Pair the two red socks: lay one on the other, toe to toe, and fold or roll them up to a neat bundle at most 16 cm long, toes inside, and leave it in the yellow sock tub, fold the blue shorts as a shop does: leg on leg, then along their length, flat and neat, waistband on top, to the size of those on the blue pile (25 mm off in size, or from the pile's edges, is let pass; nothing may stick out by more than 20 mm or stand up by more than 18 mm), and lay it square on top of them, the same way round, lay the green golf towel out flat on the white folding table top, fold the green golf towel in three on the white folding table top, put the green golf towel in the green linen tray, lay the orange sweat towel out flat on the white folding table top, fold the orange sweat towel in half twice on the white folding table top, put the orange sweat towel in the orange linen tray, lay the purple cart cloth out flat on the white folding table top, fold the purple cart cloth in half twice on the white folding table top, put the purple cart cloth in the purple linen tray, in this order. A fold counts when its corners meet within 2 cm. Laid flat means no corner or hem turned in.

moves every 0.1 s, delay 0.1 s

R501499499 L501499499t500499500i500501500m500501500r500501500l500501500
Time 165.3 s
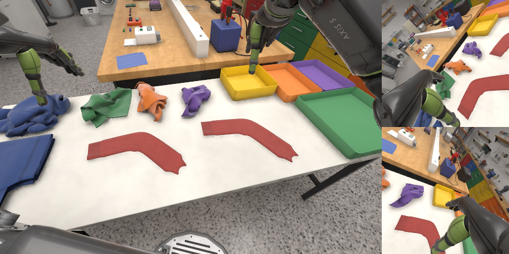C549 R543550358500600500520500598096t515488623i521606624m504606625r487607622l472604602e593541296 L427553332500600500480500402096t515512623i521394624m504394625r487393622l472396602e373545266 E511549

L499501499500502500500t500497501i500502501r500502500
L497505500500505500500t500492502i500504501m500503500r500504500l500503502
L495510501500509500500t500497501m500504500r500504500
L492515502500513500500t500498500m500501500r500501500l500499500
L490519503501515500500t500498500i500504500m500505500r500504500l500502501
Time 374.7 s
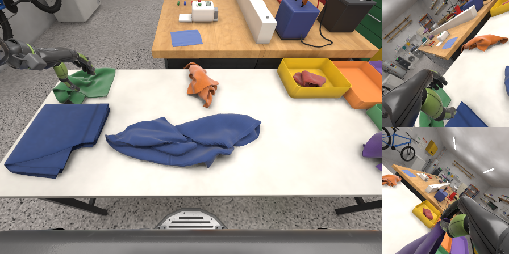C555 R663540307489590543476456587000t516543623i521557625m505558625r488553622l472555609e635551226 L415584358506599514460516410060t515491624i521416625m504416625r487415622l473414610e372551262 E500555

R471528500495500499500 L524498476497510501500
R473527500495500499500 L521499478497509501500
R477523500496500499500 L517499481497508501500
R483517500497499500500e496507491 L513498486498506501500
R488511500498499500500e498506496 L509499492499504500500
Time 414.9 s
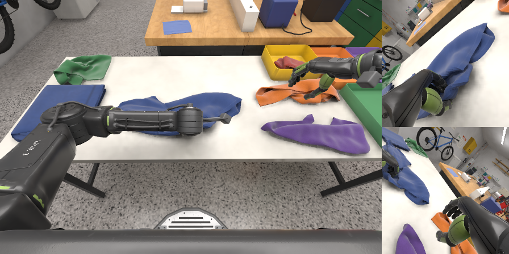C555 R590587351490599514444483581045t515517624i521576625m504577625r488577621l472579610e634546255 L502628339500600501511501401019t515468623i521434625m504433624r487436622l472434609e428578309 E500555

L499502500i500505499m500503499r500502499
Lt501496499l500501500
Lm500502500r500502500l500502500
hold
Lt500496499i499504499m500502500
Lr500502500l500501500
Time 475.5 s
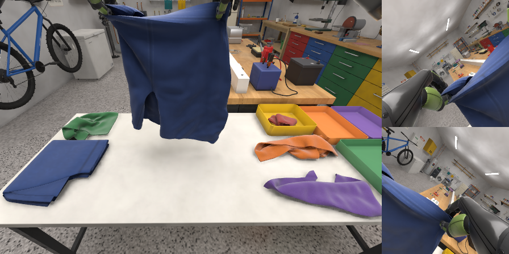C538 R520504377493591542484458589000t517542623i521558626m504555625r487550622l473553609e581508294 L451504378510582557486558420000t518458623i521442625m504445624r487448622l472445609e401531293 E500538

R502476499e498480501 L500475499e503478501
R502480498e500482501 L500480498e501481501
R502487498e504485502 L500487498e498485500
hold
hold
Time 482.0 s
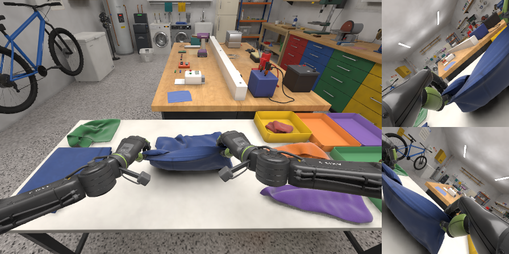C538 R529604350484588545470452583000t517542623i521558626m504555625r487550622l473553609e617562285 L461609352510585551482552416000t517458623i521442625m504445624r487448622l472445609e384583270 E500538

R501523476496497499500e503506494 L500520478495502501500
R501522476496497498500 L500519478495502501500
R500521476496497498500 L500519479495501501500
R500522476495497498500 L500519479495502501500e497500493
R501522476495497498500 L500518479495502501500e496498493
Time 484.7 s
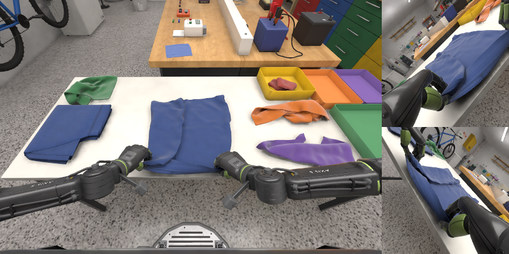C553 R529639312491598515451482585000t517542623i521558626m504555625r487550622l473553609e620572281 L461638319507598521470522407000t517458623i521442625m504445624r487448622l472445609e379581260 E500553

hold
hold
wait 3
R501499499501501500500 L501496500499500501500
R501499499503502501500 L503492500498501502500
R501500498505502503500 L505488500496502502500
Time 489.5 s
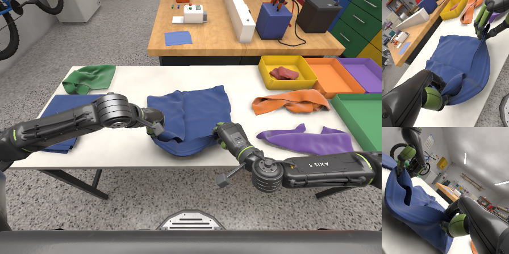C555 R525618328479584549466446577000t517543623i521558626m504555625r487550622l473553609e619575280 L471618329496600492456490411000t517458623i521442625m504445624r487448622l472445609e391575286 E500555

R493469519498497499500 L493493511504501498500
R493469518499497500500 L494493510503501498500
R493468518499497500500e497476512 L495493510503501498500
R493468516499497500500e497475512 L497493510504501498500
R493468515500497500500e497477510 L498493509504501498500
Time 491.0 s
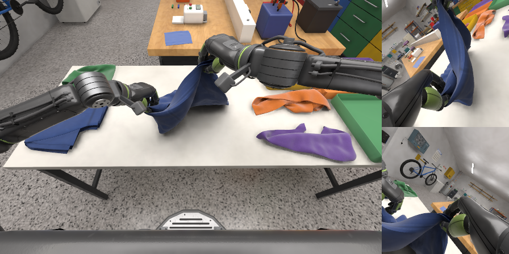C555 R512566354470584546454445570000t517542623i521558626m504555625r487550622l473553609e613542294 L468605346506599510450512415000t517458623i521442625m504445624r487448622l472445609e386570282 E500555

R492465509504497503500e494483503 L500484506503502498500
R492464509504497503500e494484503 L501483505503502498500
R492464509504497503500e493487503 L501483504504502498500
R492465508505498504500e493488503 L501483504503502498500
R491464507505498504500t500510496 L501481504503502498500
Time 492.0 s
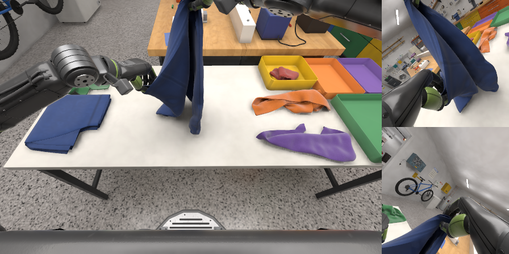C555 R502531363456571554455430555000t516540624i521556625m504554624r487550622l473553609e606528298 L469587352515597521446526420000t517457622i521441626m504445624r487448622l472445609e385565283 E500555

R500487501 L500497499
R502493500501500501500m500498499l500499500
hold
hold
hold
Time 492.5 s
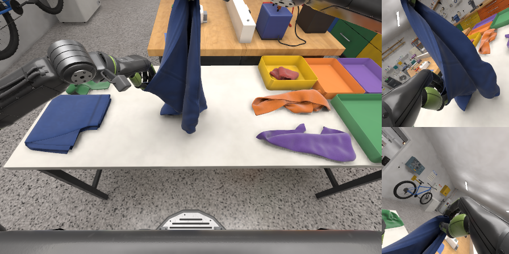C555 R501527364454570555456428554001t517539624i521555625m504554624r487550622l472552609e605527298 L469585352515596522445527421000t518456622i521440626m504445624r487448622l472445609e385564284 E500555

Lt499493497
L499500498t498500499i500505498m500498500r500496500l500496501
L498498497t498516502i500492500m500487501r500489500l498486501
L497497497t497513502i500496499m500492501r500489500l500494500
L495495496t497527503i500483500m500485501r500480500l501487500
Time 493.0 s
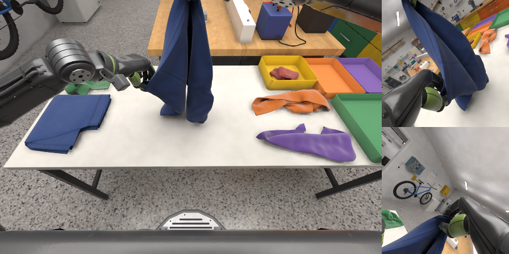C555 R501527364454569555456428554001t516539624i521555625m504554624r487550622l473552609e605527298 L469584352515597521445526421008t518461622i521438625m504438624r487441622l471437610e385564283 E500555

L494494495t497517502i500492500m500496501r500492500l501494499
L492494494501501500500t497529500i500480499m500486500r500486500l500485500
L488495494501502499500t497517499i500493499m500497500r500498500l500493500
L483494492502503498500t498521498i500487499m500490500r500490500l501490500
L477493490504505497500t498514498i500497501m500494500l501492500
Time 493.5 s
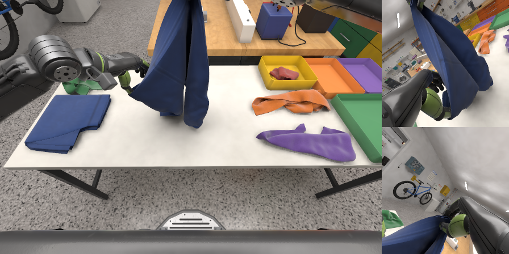C555 R501527364454569555456428554000t516539624i520555625m504554624r487550622l473552609e605527298 L464582349516596522444527422053t514490624i521419624m504425625r487425622l472423610e382562279 E500555

L472494488505506497500t500502500i500499501
L469494487505507496500t501492501i500503501
L470494487505507496500t502489502m500499500
L473495489504506496500
L479496492503505497500
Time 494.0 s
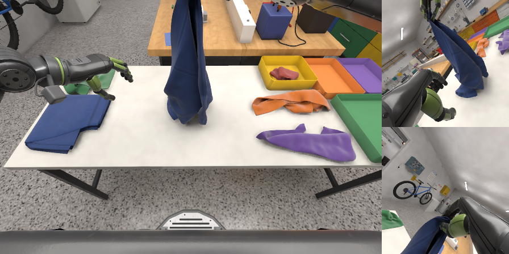C555 R502527364454569555456428554000t516539624i520555625m504554624r487550622l473552609e605527298 L448579344525592529437538432057t515490624i521418626m504419625r487418622l473416610e372556260 E500555

L486497495502504498500
L494498497501502499500t500499500
hold
hold
R501498498
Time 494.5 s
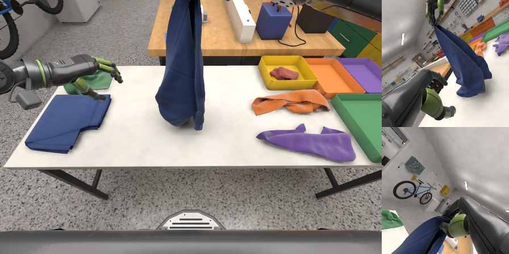C555 R501527364454569555456428554000t516539624i520555625m504554624r487550622l473552609e605528298 L443578342529591530436542436055t515488625i521418626m504418625r487418622l473416610e370553252 E500555

hold
L502498499
L503498499
hold
hold
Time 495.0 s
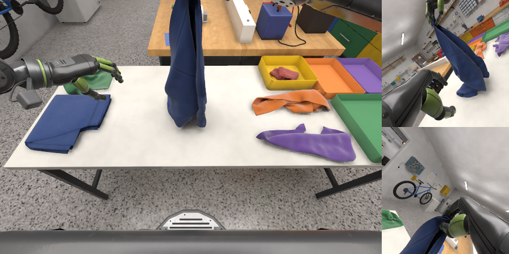C555 R501527364454569555456428554000t516539624i520555625m504554624r487550622l473552609e605527298 L444578342529591530436542436055t515488625i521418626m504418625r487418622l473416610e370553252 E500555

hold
hold
hold
hold
hold
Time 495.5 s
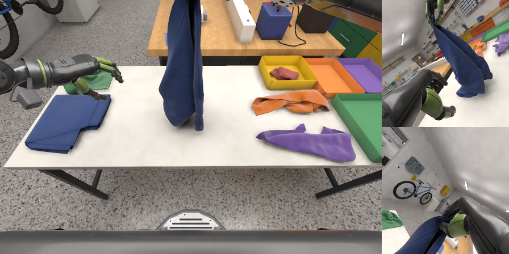C555 R501527364454569555456428554000t516539624i520555625m504554624r487550622l473552609e605527298 L444578342529591530436542436055t515488625i521418626m504418625r487418622l473416610e370553252 E500555

hold
hold
hold
hold
hold
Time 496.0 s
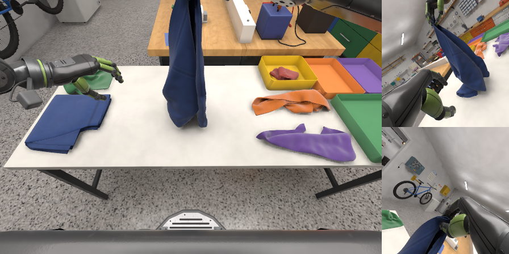C555 R501527364454569555456428554000t516539624i520555625m504554624r487550622l473552609e605527298 L444578342529591530436542436055t515488625i521418626m504418625r487418622l473416610e370553252 E500555

hold
hold
hold
hold
hold
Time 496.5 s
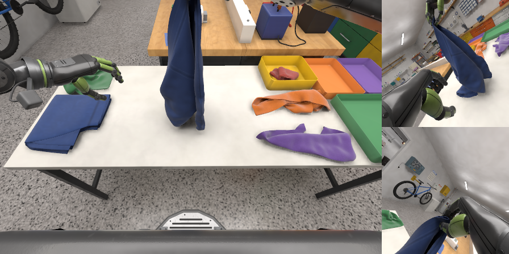C555 R501527364454569555456428554000t516539624i520555625m504554624r487550622l473552609e605527298 L444578342529591530436542436055t515488625i521418626m504418625r487418622l473416610e370553252 E500555

hold
hold
hold
hold
hold
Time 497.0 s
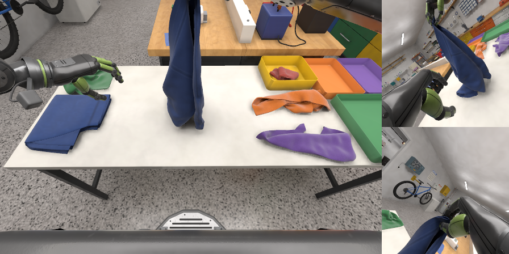C555 R501527364454569555456428554000t516539624i520555625m504554624r487550622l473552609e605527298 L444578342529591530436542436055t515488625i521418626m504418625r487418622l473416610e370553252 E500555

hold
hold
hold
hold
hold
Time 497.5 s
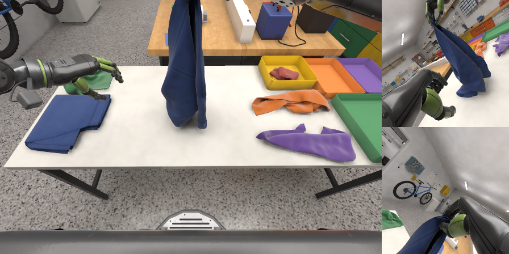C555 R501527364454569555456428554000t516539624i520555625m504554624r487550622l473552609e605527298 L444578342529591530436542436055t515488625i521418626m504418625r487418622l473416610e370553252 E500555

hold
hold
hold
hold
hold
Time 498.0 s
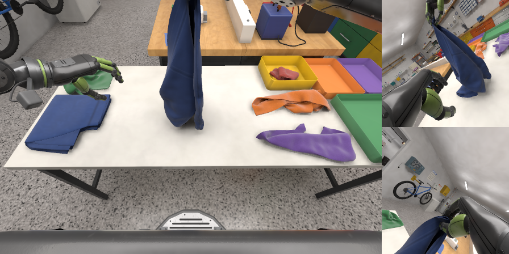C555 R501527364454569555456428554000t516539624i520555625m504554624r487550622l473552609e605527298 L444578342529591530436542436055t515488625i521418626m504418625r487418622l473416610e370553252 E500555

hold
hold
hold
hold
hold
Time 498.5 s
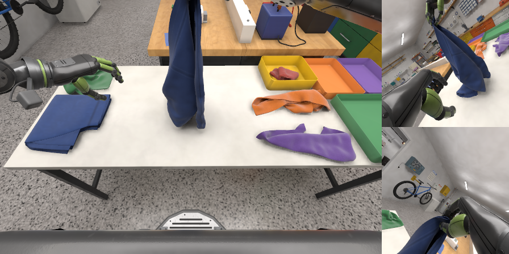C555 R501527364454569555456428554000t516539624i520555625m504554624r487550622l473552609e605527298 L444578342529591530436542436055t515488625i521418626m504418625r487418622l473416610e370553252 E500555

hold
hold
hold
hold
hold
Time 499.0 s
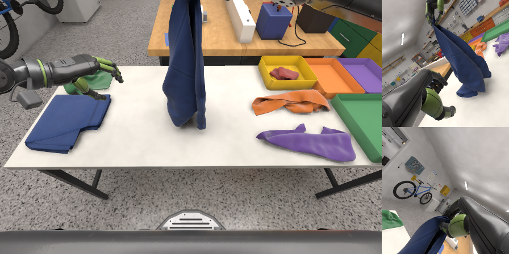C555 R501527364454569555456428554000t516539624i520555625m504554624r487550622l473552609e605527298 L444578342529591530436542436055t515488625i521418626m504418625r487418622l473416610e370553252 E500555

hold
hold
hold
hold
hold
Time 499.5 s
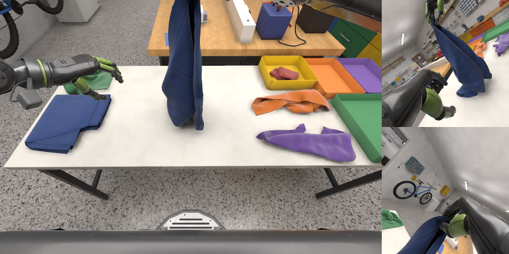C555 R501527364454569555456428554000t516539624i520555625m504554624r487550622l473552609e605527298 L444578342529591530436542436055t515488625i521418626m504418625r487418622l473416610e370553252 E500555

hold
hold
hold
hold
hold
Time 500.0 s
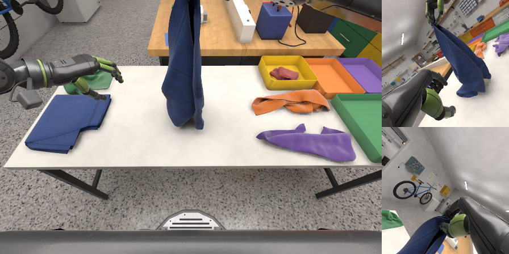C555 R501527364454569555456428554000t516539624i520555625m504554624r487550622l473552609e605527298 L444578342529591530436542436055t515488625i521418626m504418625r487418622l473416610e370553252 E500555

hold
hold
hold
hold
hold
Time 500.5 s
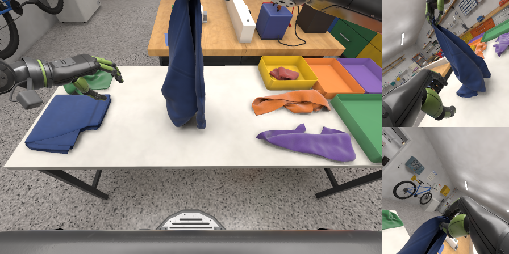C555 R501527364454569555456428554000t516539624i520555625m504554624r487550622l473552609e605527298 L444578342529591530436542436055t515488625i521418626m504418625r487418622l473416610e370553252 E500555

hold
hold
hold
hold
hold
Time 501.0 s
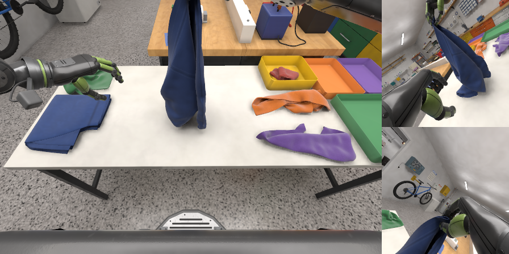C555 R501527364454569555456428554000t516539624i520555625m504554624r487550622l473552609e605527298 L444578342529591530436542436055t515488625i521418626m504418625r487418622l473416610e370553252 E500555

hold
hold
hold
hold
R502497499500498500500 L502499500498500499500
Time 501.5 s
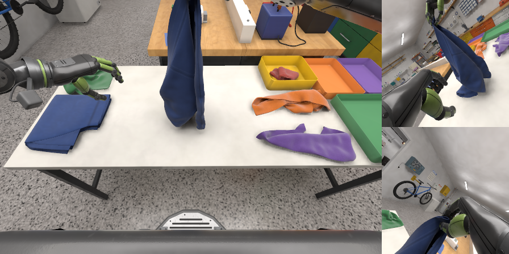C555 R501527364454569555456428554000t516539624i520555625m504554624r487550622l473552609e605527298 L444578342529591530436542436055t515488625i521418626m504418625r487418622l473416610e370553252 E500555

R503495499500496499500 L503500502496499498500
R504493499500495499500 L503500503494499496500
R504492498500493499500 L503501504493499495500
R504491498499491499500e502484491 L503501506491498495500
R505488498499491500500e502482490 L504501506490498495500
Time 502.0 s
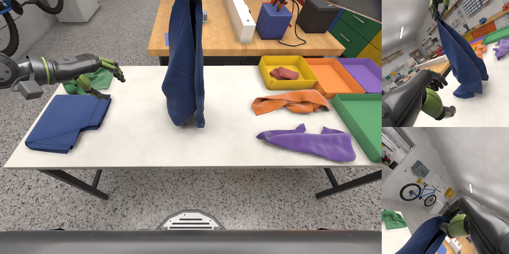C555 R502525364450571550449429549000t516539624i520555625m504554624r487550622l473552609e606525296 L445579344535591521439539431055t515488625i521418626m504418625r487418622l473416610e371555256 E500555

R506488498499491500500e501488493 L504501506491498494500
R506488498499491499500e500494497 L504501506491497493500
R505489499500492499500e499503502 L503502506490497493500
R504488499500491500500e498511507 L503502506491497493500
R504491499499491499500 L504502506491497493500
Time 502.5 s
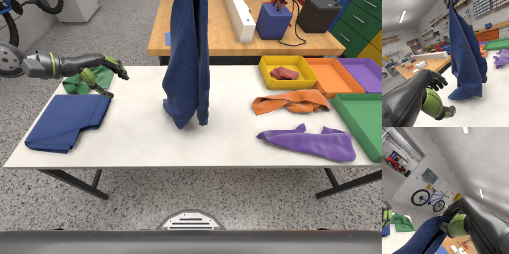C555 R504519364443572539440431541000t516539624i520555625m504554624r487550622l473552609e606521294 L447580348547588504448531420055t515488625i521418626m504418625r487418622l473416610e374559263 E500555

R504489498500491499500 L504502506491497493500
R504490498500491499500 L504502505491496492500
R504490498499490499500 L503502505492496491500
R504489498499490499500 L503502505492496491500e503503506
R504489498500491499500 L503502505492496492500e503502506
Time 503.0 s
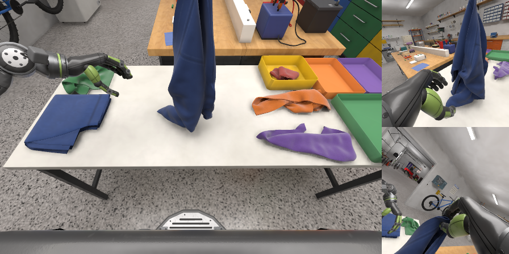C555 R506514364439574529433432531000t516539624i520555625m504554624r487550622l473552609e604527298 L448581351559581494457525413055t515488625i521418626m504418625r487418622l473416610e375561266 E500555

R504489498500491499500 L503503506492496491500
R504490498500491499500 L503503505492496491500
R504490499499491499500 L503503505493496491500
R504489498499491499500 L503502505493496490500
R504489498500491499500 L503503505493495490500
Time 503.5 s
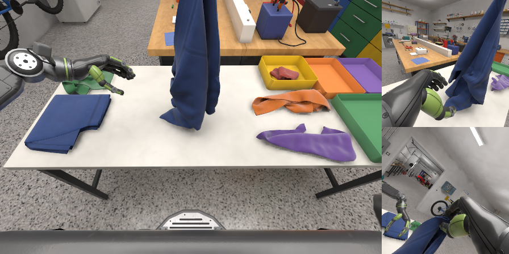C555 R507509363436575517427434520000t516539624i520555625m504554624r487550622l473552609e598528303 L450583354573568488468518407055t515488625i521418626m504418625r487418622l473416610e377564268 E500555

R504490499500491499500 L504503505494495490500
R504490499500491499500 L504503504494495490500
R504489498500491499500 L503503504494495489500
R504489498500492498500 L503503504494494489500
R504489499500492499500 L504503505494494489500
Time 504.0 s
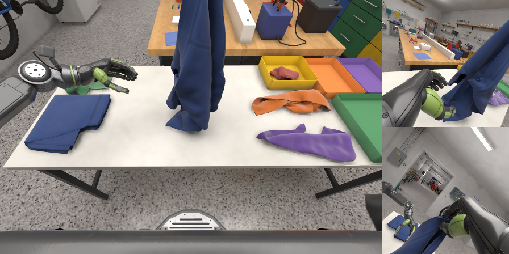C555 R509505363436577506424436507000t516539624i520555625m504554624r487550622l473552609e589526307 L452585357586550488480512403055t515488625i521418626m504418625r487418622l473416610e378568269 E500555

R504489499500491499500 L504503504494495489500
R504490499500491499500 L504504504495494489500
R504489499500491498500 L504503504496494489500
R504490498500491498500 L504503504496494489500
R502492497501493499500 L503502503496494490500
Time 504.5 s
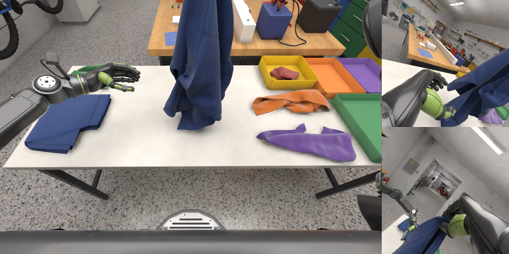C555 R510500363438578495422438494000t516539624i520555625m504555624r487550622l473552609e575519309 L454586360595530494492505400055t515488625i521418626m504418625r487418622l473416610e380574268 E500555

R502495497501496500500e461481495 L503502502497495491500
Re474488496
R502500496
L502499499500500500500
Re499500500
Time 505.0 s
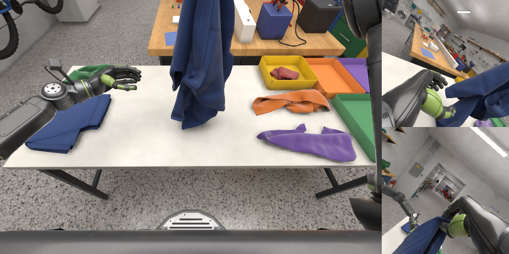C555 R511498363438578492422438489000t516539624i520555625m504555624r487550622l473552609e561511308 L455587362598520499498502400055t515488625i521418626m504418625r487418622l473416610e381578267 E500555

hold
R500499496500500500500 L500498498
hold
hold
hold
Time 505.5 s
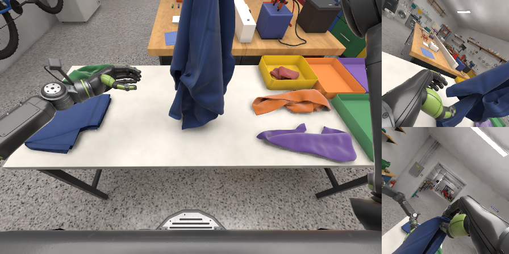C555 R511498363439579492422438489000t516539624i520555625m504555624r487550622l473552609e560510307 L455587362598520499498501400055t515488625i521418626m504418625r487418622l473416610e381578267 E500555

R503499497
hold
hold
hold
hold
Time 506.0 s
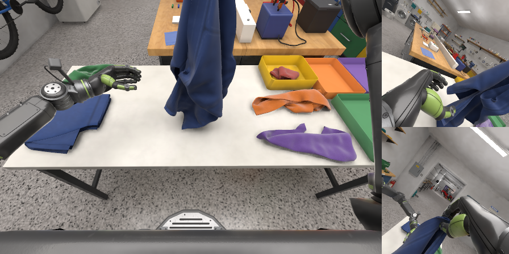C555 R511498363438578492422438490000t516539624i520555625m504555624r487550622l473552609e560510307 L455587362598520499498501400055t515488625i521418626m504418625r487418622l473416610e381578267 E500555

hold
hold
hold
hold
hold
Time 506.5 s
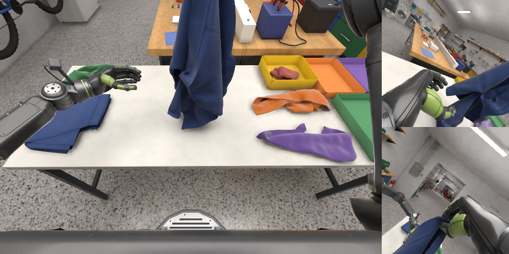C555 R511498363438578492422438490000t516539624i520555625m504555624r487550622l473552609e560510307 L455587362598520499498501400055t515488625i521418626m504418625r487418622l473416610e381578267 E500555

hold
hold
hold
hold
hold
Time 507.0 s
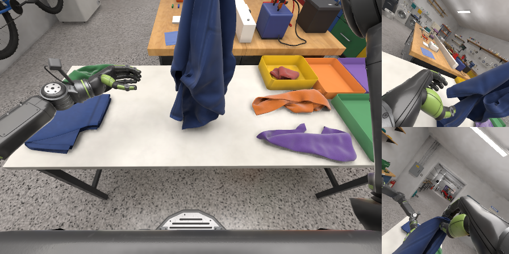C555 R511498363438578492422438490000t516539624i520555625m504555624r487550622l473552609e560510307 L455587362598520499498501400055t515488625i521418626m504418625r487418622l473416610e381578267 E500555

hold
hold
hold
hold
hold
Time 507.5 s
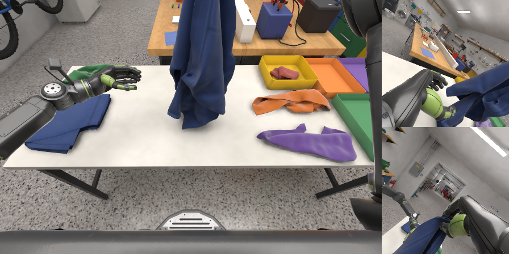C555 R511498363438578492422438490000t516539624i520555625m504555624r487550622l473552609e560510307 L455587362598520499498501400055t515488625i521418626m504418625r487418622l473416610e381578267 E500555

hold
hold
hold
hold
hold
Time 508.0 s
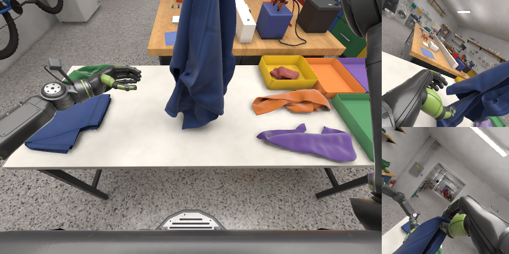C555 R511498363438578492422438490000t516539624i520555625m504555624r487550622l473552609e560510307 L455587362598520499498501400055t515488625i521418626m504418625r487418622l473416610e381578267 E500555

hold
hold
hold
hold
hold
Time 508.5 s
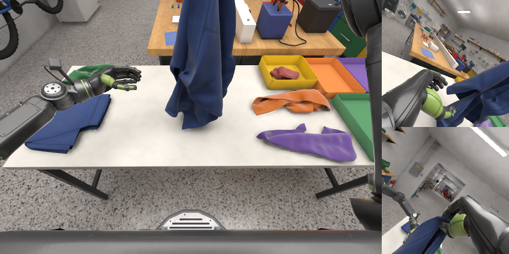C555 R511498363438578492422438490000t516539624i520555625m504555624r487550622l473552609e560510307 L455587362598520499498501400055t515488625i521418626m504418625r487418622l473416610e381578267 E500555

hold
hold
hold
hold
hold
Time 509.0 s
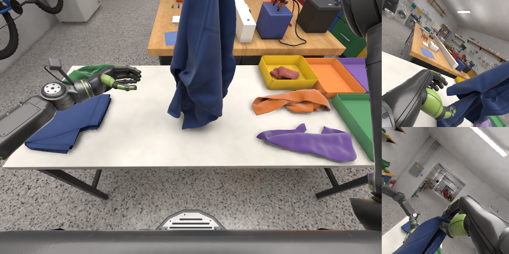C555 R511498363438578492422438490000t516539624i520555625m504555624r487550622l473552609e560510307 L455587362598520499498501400055t515488625i521418626m504418625r487418622l473416610e381578267 E500555

hold
hold
hold
hold
hold
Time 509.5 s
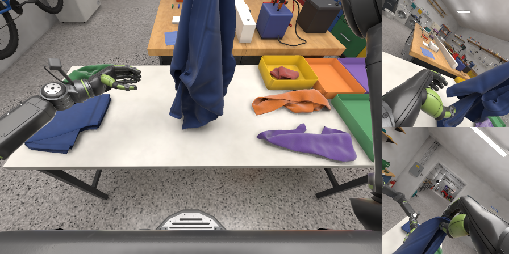C555 R511498363438578492422438490000t516539624i520555625m504555624r487550622l473552609e560510307 L455587362598520499498501400055t515488625i521418626m504418625r487418622l473416610e381578267 E500555

hold
hold
hold
hold
hold
